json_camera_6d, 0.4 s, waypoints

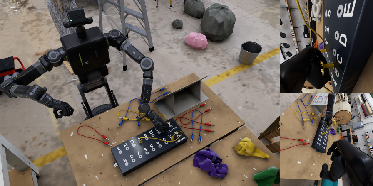R -441 146 1232, 12 89 43, 97 -19 12, 17, tips 17 25 106, 17 69 107, 6 43 74, -10 40 66, -21 39 60. L 187 245 1461, 74 29 61, -24 -73 64, 3, tips 16 -34 106, 18 -59 108, 7 -45 63, -10 -43 56, -22 -42 51. Base. Camera 1365, -3 -64 -77
{"right": {"position": [-0.441, 0.146, 1.232], "rotation": [-0.194, -0.407, 0.893, 0.973, -0.194, 0.123], "gripper": 0.017, "thumb": [0.017, 0.025, 0.106], "index": [0.017, 0.069, 0.107], "middle": [0.006, 0.043, 0.074], "ring": [-0.010, 0.040, 0.066], "little": [-0.021, 0.039, 0.060]}, "left": {"position": [0.187, 0.245, 1.461], "rotation": [-0.632, 0.614, 0.472, -0.238, -0.735, 0.635], "gripper": 0.003, "thumb": [0.016, -0.034, 0.106], "index": [0.018, -0.059, 0.108], "middle": [0.007, -0.045, 0.063], "ring": [-0.010, -0.043, 0.056], "little": [-0.022, -0.042, 0.051]}, "base": [0.000, 0.000, 0.000]}

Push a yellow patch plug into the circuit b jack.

{"right": {"position": [-0.439, 0.147, 1.231], "rotation": [-0.195, -0.408, 0.892, 0.973, -0.193, 0.124], "gripper": 0.017, "thumb": [0.017, 0.025, 0.106], "index": [0.017, 0.069, 0.108], "middle": [0.006, 0.043, 0.074], "ring": [-0.010, 0.041, 0.066], "little": [-0.022, 0.039, 0.059]}, "left": {"position": [0.187, 0.246, 1.465], "rotation": [-0.638, 0.606, 0.476, -0.236, -0.742, 0.627], "gripper": 0.000, "thumb": [0.019, -0.044, 0.101], "index": [0.021, -0.048, 0.101], "middle": [0.007, -0.044, 0.066], "ring": [-0.010, -0.042, 0.058], "little": [-0.021, -0.041, 0.053]}, "base": [0.000, 0.000, 0.000]}
